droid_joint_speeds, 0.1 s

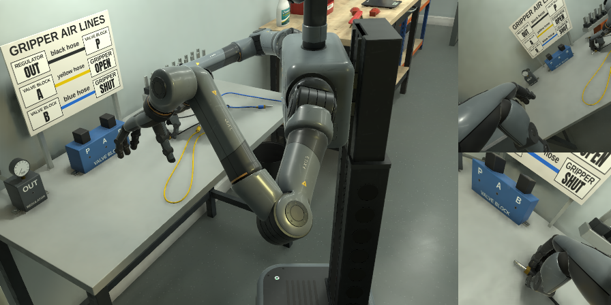R joints 29 74 -40 112 -140 66 -105, 538 -262 867, 4 9 -100, 91 -41 0, 13, tips 17 30 124, 25 60 124, 6 59 124, -13 40 66. L joints 14 62 21 136 80 -99 18, 457 299 1138, 0 0 -100, -91 42 0, 96, tips 17 13 122, 29 -106 123, 6 -107 125, -18 -107 121. Torso joints 655. Base. Camera 189 1179 1687, 8 -84 -53, -100 -5 -6

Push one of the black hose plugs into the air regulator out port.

[0.00, 0.00, 0.00, -0.01, 0.00, 0.00, 0.00, 1.00, 0.011, 0.060, -0.022, -0.005, -0.029, -0.009, 0.000, -0.026, -0.012, 0.001, 0.000, -0.021, 0.00, 0.00, -0.01, 0.00, 0.00, 0.00, 0.00, 0.00, 0.000, 0.000, 0.000, 0.000, 0.000, 0.000, 0.000, 0.000, 0.000, 0.000, 0.000, 0.000, 0.000, 0.000, 0.000, 0.00]
